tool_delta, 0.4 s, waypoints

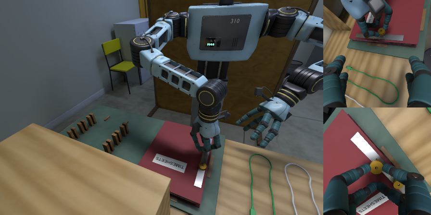R 131 441 377, 0 100 0, 43 0 -90, 17, tips 19 -18 129, 19 16 129, -19 4 125, -19 -5 125. L 283 380 380, -64 74 -21, 12 37 92, 112, tips 18 66 131, 19 -66 131, -19 -67 131, -19 66 131. Base. Camera 519, -3 57 82, 100 5 0

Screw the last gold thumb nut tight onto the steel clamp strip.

R503501514500499501485t500525488i500462473m500477484r500524484 L501500500500500500500t500500500i500500500m500500500r500500500 B500500500
